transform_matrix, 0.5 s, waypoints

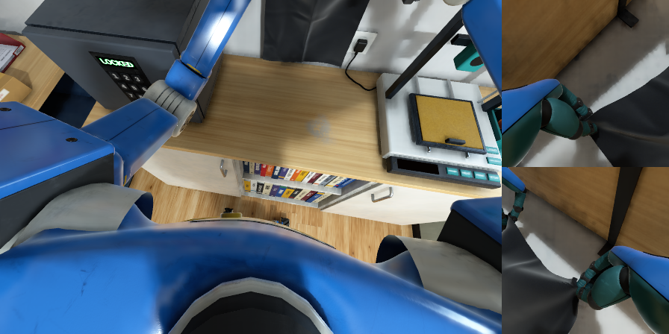R 783 -189 1253, 67 36 -65, 57 31 76, 0, tips 15 44 122, 21 55 124, 4 56 123. L 784 61 1253, 73 -2 -68, -68 3 -74, 0, tips 15 -39 125, 23 -50 125, 3 -48 126. Base. Camera 112 8 1491, 35 6 -93, 17 -99 0
right matrix: -0.478 0.568 0.670 0.783 0.878 0.311 0.362 -0.189 -0.003 0.762 -0.648 1.253; gripper: 0.000; thumb: 0.015 0.044 0.122; index: 0.021 0.055 0.124; middle: 0.004 0.056 0.123
left matrix: -0.036 -0.677 0.735 0.784 -0.999 0.027 -0.024 0.061 -0.004 -0.735 -0.678 1.253; gripper: 0.000; thumb: 0.015 -0.039 0.125; index: 0.023 -0.050 0.125; middle: 0.003 -0.048 0.126
base: 0.000 0.000 0.000

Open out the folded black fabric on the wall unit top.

right matrix: -0.470 0.569 0.675 0.786 0.883 0.307 0.356 -0.190 -0.004 0.763 -0.646 1.253; gripper: 0.001; thumb: 0.017 0.048 0.120; index: 0.021 0.050 0.122
left matrix: -0.038 -0.674 0.737 0.786 -0.999 0.026 -0.027 0.060 -0.001 -0.738 -0.675 1.254; thumb: 0.016 -0.055 0.119; index: 0.020 -0.040 0.121; middle: 0.004 -0.044 0.123
base: 0.000 -0.001 0.000
